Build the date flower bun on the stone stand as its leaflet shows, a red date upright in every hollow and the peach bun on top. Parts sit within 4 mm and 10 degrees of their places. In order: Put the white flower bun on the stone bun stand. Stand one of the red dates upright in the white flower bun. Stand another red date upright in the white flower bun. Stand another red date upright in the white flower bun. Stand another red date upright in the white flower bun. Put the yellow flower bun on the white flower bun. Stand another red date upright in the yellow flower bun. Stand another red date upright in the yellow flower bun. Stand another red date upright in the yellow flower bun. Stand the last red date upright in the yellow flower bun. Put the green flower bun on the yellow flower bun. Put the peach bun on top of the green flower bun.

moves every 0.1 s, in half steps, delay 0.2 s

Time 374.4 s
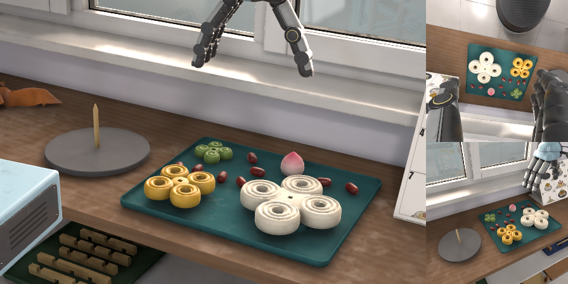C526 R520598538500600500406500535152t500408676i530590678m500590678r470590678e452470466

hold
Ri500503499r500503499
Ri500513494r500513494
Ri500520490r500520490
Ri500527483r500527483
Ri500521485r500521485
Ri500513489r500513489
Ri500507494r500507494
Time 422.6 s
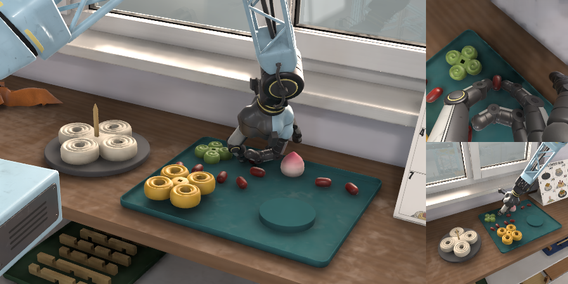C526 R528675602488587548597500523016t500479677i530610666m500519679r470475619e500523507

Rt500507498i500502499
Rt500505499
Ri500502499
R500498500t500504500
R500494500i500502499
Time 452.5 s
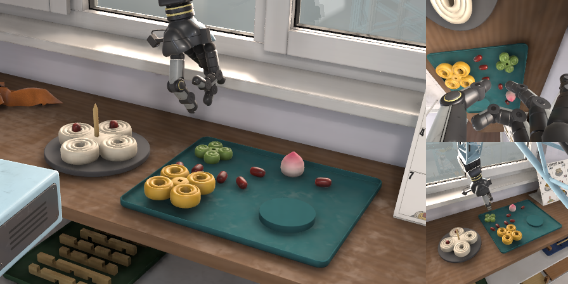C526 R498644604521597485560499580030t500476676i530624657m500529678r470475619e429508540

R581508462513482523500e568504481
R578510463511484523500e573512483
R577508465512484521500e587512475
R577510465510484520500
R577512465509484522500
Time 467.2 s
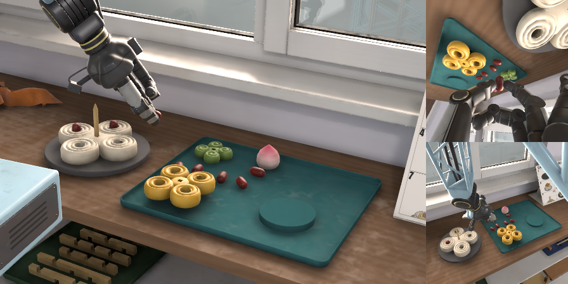C526 R469645588555583512481498598013t500487677i530624657m500523681r470475619e390495526

R433500511506492477500e390542488
R430502512506492477500e392546482
R426504513506490475500e393550478
R423506514507490473500e384562475
R423514516509490473500e374580474
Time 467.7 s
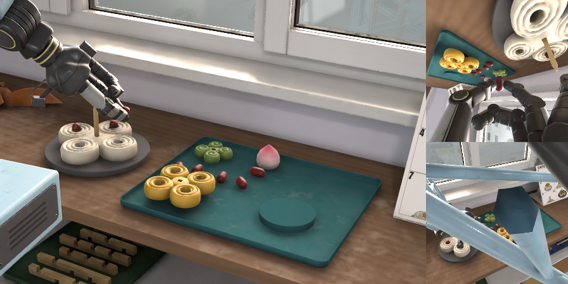C526 R452645591569570521473498596013t500487677i530624657m500523681r470475619e362504523

R425526517509490473500
R429536516509490473500
R440544515508490475500
R458552513506490481500
R478554509505492485500
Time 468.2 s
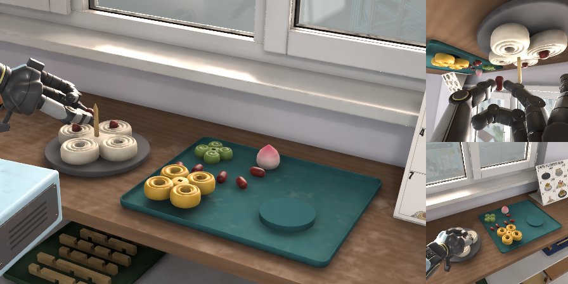C526 R432651596581550532464498593013t500487677i530624657m500523681r470475619e331525517

R491540508505494491500
R496526505
hold
R500504500500500500500
hold
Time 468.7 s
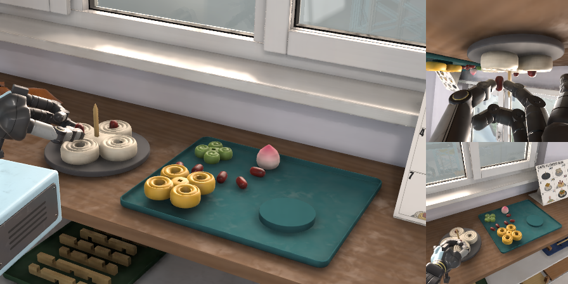C526 R428661598583541538459498591013t500487677i530624657m500523681r470475619e316548514

hold
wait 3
R500504500
R501506498
R499506497
R499506497
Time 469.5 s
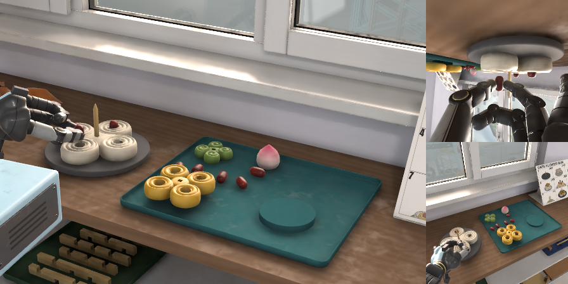C526 R427662598583540538459498591013t500487677i530624657m500523681r470475619e316549514

R500508500
R500508500
R500508500
R500508500
R500506500
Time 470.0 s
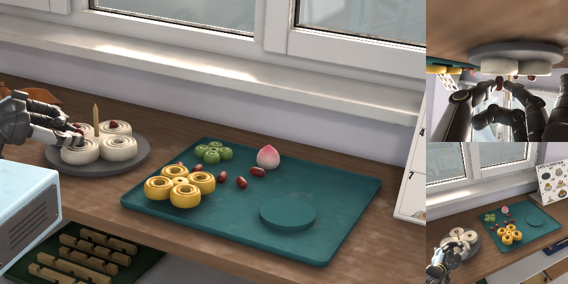C526 R427664598583540538459498591013t500487677i530624657m500523681r470475619e316551515

R500506500
R501504498
hold
hold
Rt500496500m500501500
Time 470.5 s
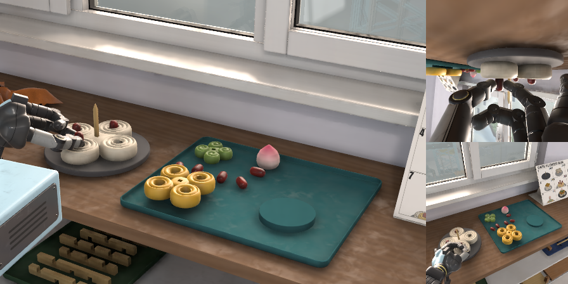C526 R427666598583540538459498591013t500487677i530624657m500523681r470475619e315552515

Rt500497499m500503500
hold
Rt500497499
Rm500502499
Rt500496500
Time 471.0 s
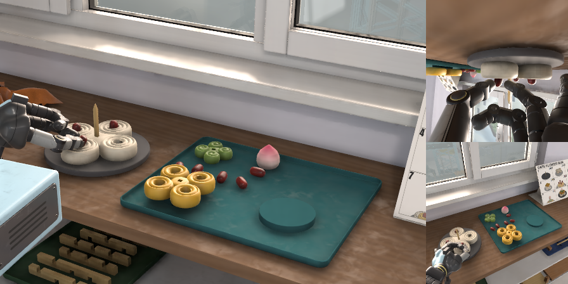C526 R427665598583540538459498591018t500484676i530624657m500526681r470475619e315552515

Rt500496500m500502499
Rt500496500m500502499
Rt500496500m500502499
hold
Rt500499500
Rm500500499
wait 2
R501500498500498500500
R501500498500496500500
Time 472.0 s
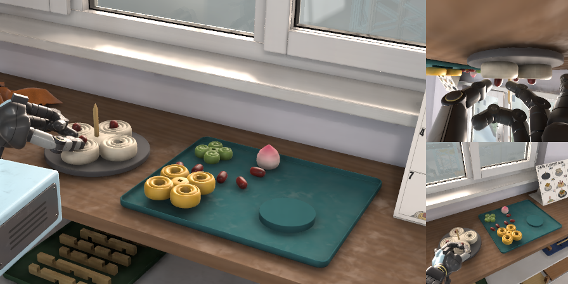C526 R427665598583540538459498591028t500477676i530624657m500529678r470475619e315552515

R501500496500494500500
R503500497500490500500
R503498497499488502500e465540465
R501498496499486502500e457554454
R503498497500484500500e447586440
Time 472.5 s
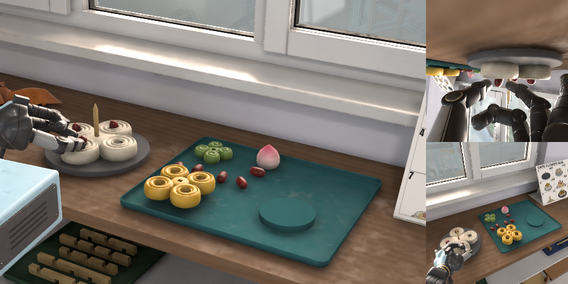C526 R428666597581541543454498589028t500477676i530624657m500529678r470475619e311557511

R504496493500486500500
R508500490498492499500
R512502489498494499500
R508502496500494500500e473644432
R498494499502492501500e480642428
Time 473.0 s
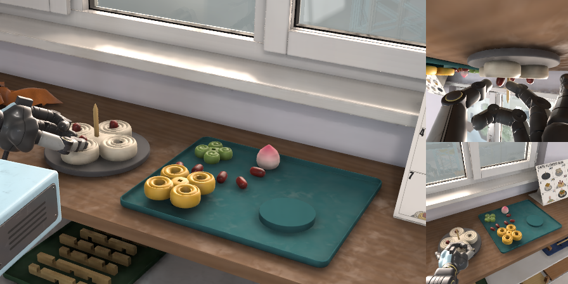C526 R429665596575542551445499583028t500477676i530624657m500529678r470475619e299579497

R499494504502492501500
R507498504
R509500503500496500500
R511500504
R511500504
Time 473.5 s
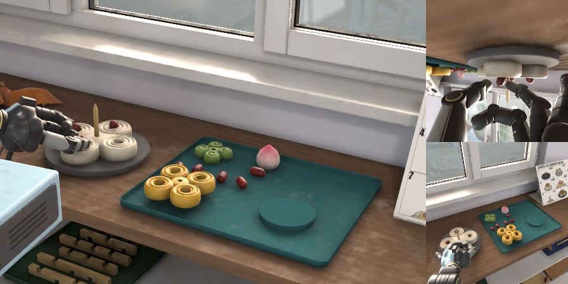C526 R430665596572542555440498580028t500477676i530624657m500529678r470475619e296608484

R511500506e505492516
R508500507e502484518
R508500507e505492516
R510502508e506500515
R510500508e504502512
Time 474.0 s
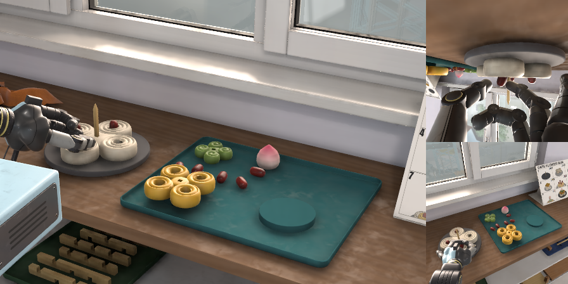C526 R432665598572542556439498580028t500477676i530624657m500529678r470475619e297612485

R508500507
R508498509
R509498510e505492516
R510500508
R507500504
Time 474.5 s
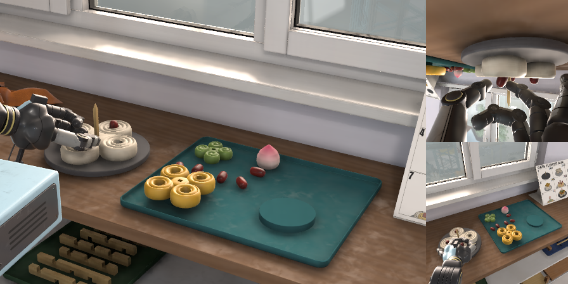C526 R435665600572542556439499579028t500477676i530624657m500529678r470475619e298612488

R503500503
hold
hold
hold
Rt500504501m500498501
hold
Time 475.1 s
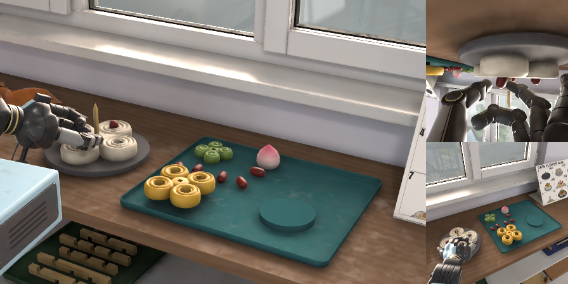C526 R436665601572542556439498580028t500477676i530624657m500529678r470475619e299611491

Rt500504500
Rt500504499m500498500
Rm500498500
Rm500497500
hold
Rm500497500
Rm500497500
Rm500497500
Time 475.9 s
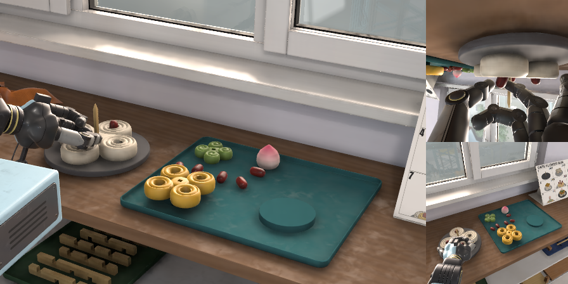C526 R436665601572542556439498580017t500483676i530624657m500524679r470475619e299612491

Rm500497500
Rm500497499
Rm500496499
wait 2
R498498499
Rm500499500
R496500499
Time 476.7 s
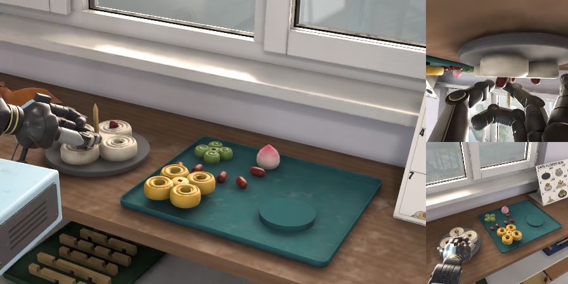C526 R436665601572542556439498580011t500483676i530624657m500518678r470475619e299612491

R496500499
R496498501
R496500499
R496500499
R496500499
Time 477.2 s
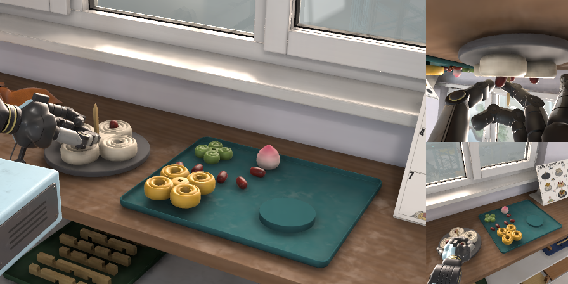C526 R435665601572542556439499579010t500483676i530624657m500517678r470475619e299610490

R496500501
R494500500
hold
R496498499
R496498499
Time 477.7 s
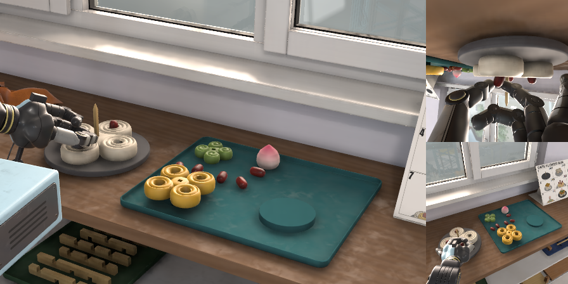C526 R433665601572542556439498579010t500483676i530624657m500517678r470475619e298608490

R496498501
R496498501
R496500501
R496500499
hold
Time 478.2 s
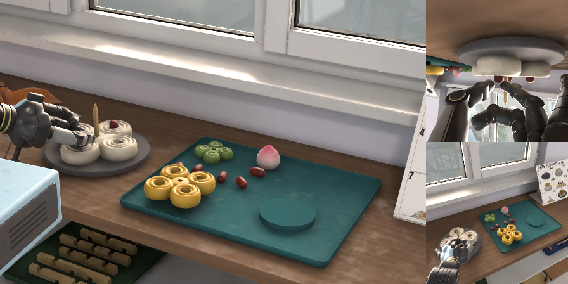C526 R432664601572542556439498579010t500483676i530624657m500517678r470475619e298605490

hold
R500498500
hold
hold
R501500498
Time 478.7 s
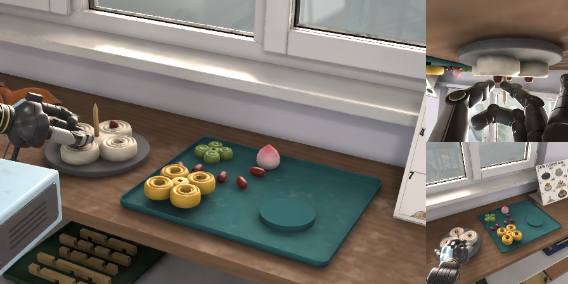C526 R432664601572542556439498579010t500483676i530624657m500517678r470475619e297604490

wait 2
R500500500
Rt500496500m500502500
hold
Rt500496500
Rt500496500m500502499
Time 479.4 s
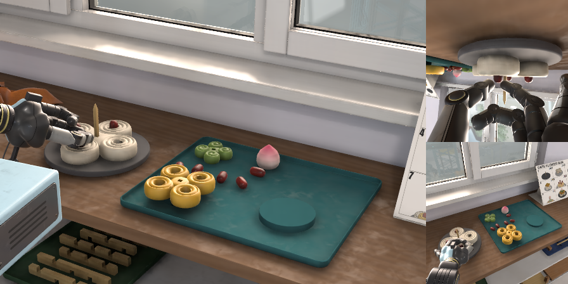C526 R431664601572542556439498579012t500482676i530624657m500517678r470475619e297604490

hold
Rm500502500
Rm500504500
hold
Rm500504500
Rm500504501
Rm500504501
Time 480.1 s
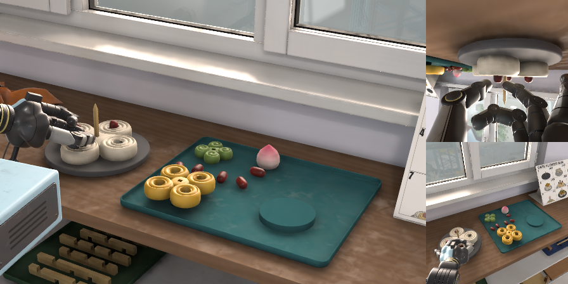C526 R431664601572542556439498580022t500477676i530624657m500522677r470475619e297604490

Rm500504501
Rm500503500
R500496500500502500500
R500490500499504502500
R501486498499504502500
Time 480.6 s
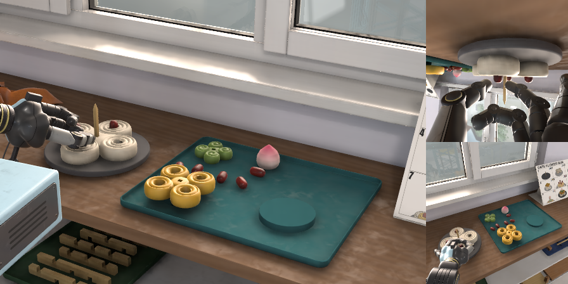C526 R432664601572542555439499580027t500477676i530624657m500528678r470475619e297604490

R501484496499506502500e506426525
R499482497499508502500
R500480500497508501500
R500484500497508501500
R499486497499508504500
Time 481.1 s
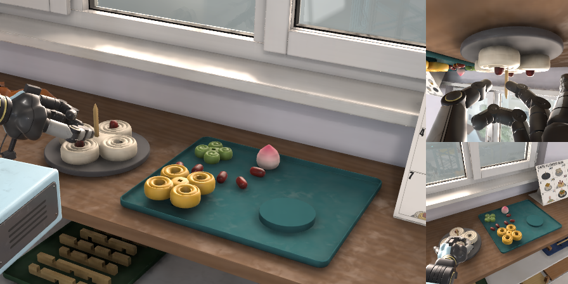C526 R431660600574543551444498583028t500477676i530624657m500528678r470475619e299586496

R499486497499510504500
R499486497497510503500
R503484499497512503500e557398538
R506480494496514505500
R507478492495518509500
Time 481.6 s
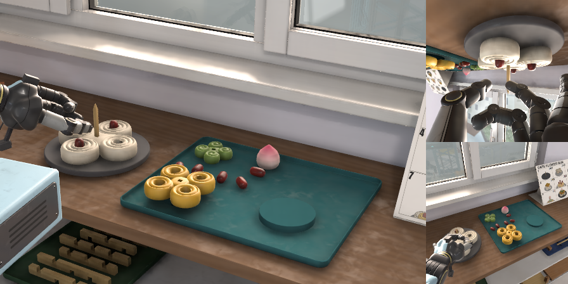C526 R431656600577546544451498587028t500477676i530624657m500528678r470475619e310553508

R511478493495518509500
R513482494494518511500
R513484492494518511500
R518486491496518511500
R520490490495516513500
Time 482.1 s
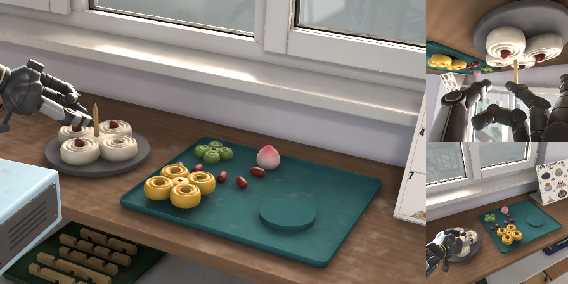C526 R433651597579553530465499594028t500477676i530624657m500528678r470475619e330528517

R520494492495514513500
R522496493496514511500
R516498495497510509500
R510498497498506506500
R505498498499504504500
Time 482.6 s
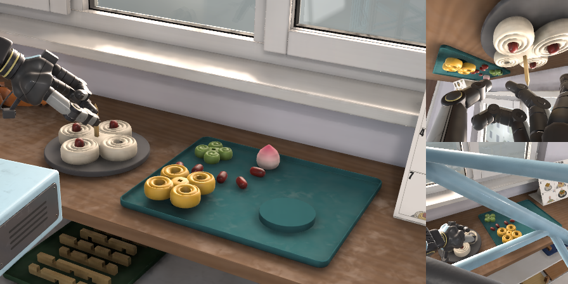C526 R439649595576562517478500598028t500477676i530624657m500528678r470475619e348514523

hold
hold
hold
hold
R508498496499502502500
R517494493498506506500
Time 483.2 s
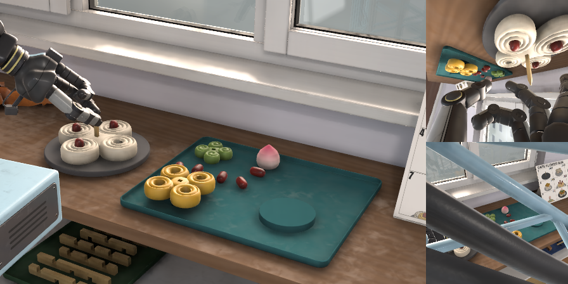C526 R439649594575564515480500598028t500477676i530624657m500528678r470475619e352512524

R533490490498510512500
R547484486499514516500
R559482482498518518500
R565480482497520522500
R565482484498520525500
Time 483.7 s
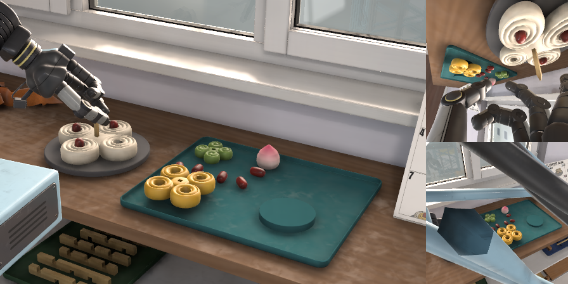C526 R446647592571570509487500599028t500477676i530624657m500528678r470475619e363506526

R564484486500520525500
R560486486500520523500
R555490487500522523500
R553494486502522524500
R551496488504520525500
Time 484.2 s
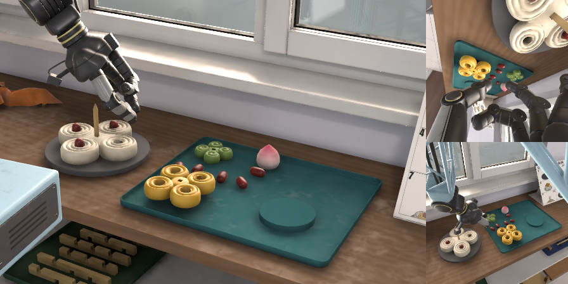C526 R462643587556583497506500600028t500477676i530624657m500528678r470475619e391494526

R550498490504520525500
R550500490504520525500
R550504490506520525500
R547504491509520524500
R546504490509520524500
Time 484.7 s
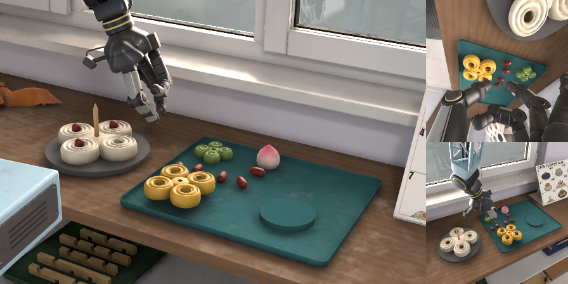C526 R475642584536593491525500597028t500477676i530624657m500528678r470475619e416490524

R546504490509520524500
R547506491511520523500
R547506491511520523500
R545508492511518523500
R542510493512518521500
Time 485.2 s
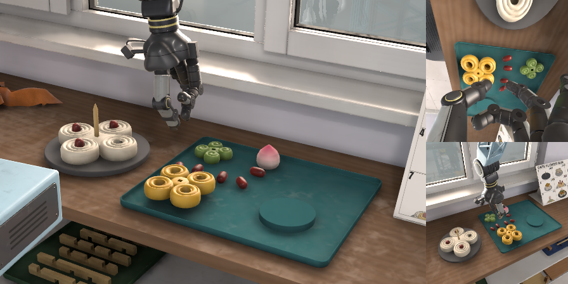C526 R487644582514599494543500590028t500477676i530624657m500528678r470475619e438490519

R541512493514520522500
R539510492514520522500
R541512491514520520500
R539514490516520520500
R537516491516520520500
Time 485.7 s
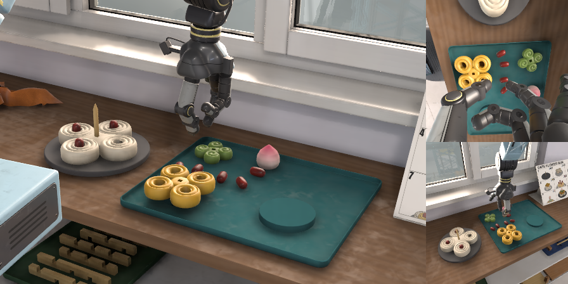C526 R498646580494600504558500581028t500477676i530624657m500528678r470475619e457492513

R537516489517520518500
R535516491518520517500
R535516491518520517500
R534518488518520517500
R530520487520522515500
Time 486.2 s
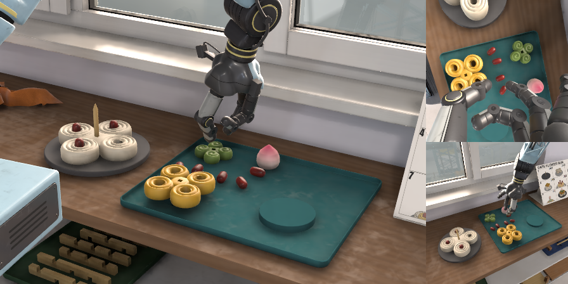C526 R508650578480596521572500569028t500477676i530624657m500528678r470475619e476496503

R528520486520522515500
R526524486520520515500
R525534488521520513500
R522546486520522511500
R519550487518520508500
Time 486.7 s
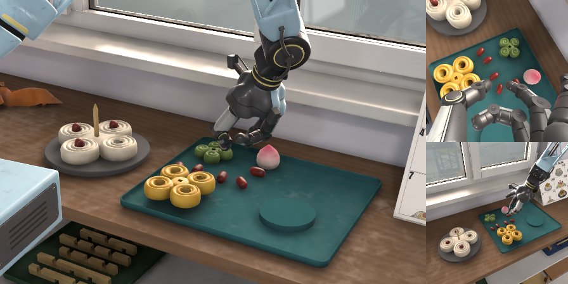C526 R516655575473587541584500554028t500477676i530624657m500528678r470475619e494503489

R515550488516518508500
R510536491513514506500
R506522494508508503500
R501510498
hold
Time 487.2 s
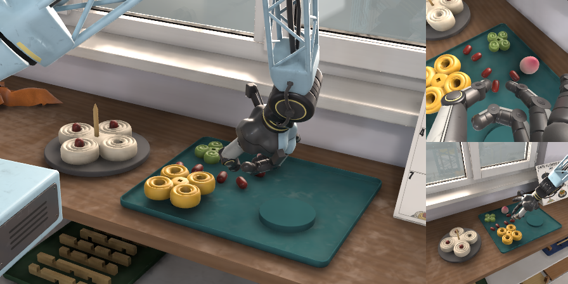C526 R522666573475578558592500539028t500477676i530624657m500528678r470475619e512517472

R498500499502500501500
hold
hold
hold
hold
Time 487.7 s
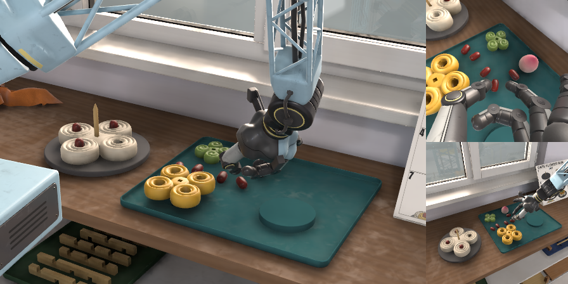C526 R522667573476576560593500538028t500477676i530624657m500528678r470475619e515519469

R500502500
R498504499
R498504499
R496506499500502500500
R496508499
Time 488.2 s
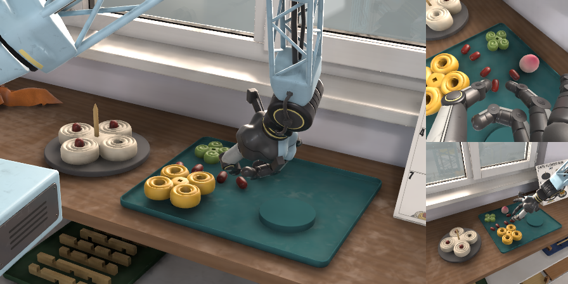C526 R522667573476577560593500538028t500477676i530624657m500528678r470475619e515519469

R497510497
R497510497500502500500
R496510499
R498512499
R498512499
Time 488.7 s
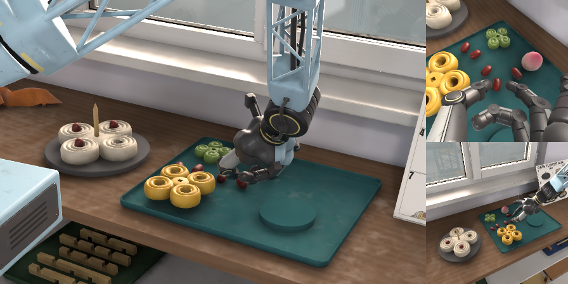C526 R521670572477577560593500536028t500477676i530624657m500528678r470475619e517521468

R498512499
R498510499
R500510500
R500510500
R500510500
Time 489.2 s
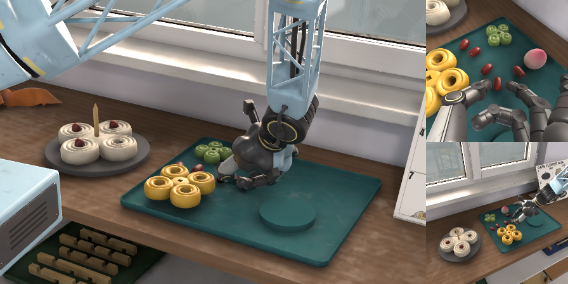C526 R520673572477577560593500536028t500477676i530624657m500528678r470475619e519524468

R500508500
hold
R498502499
hold
hold
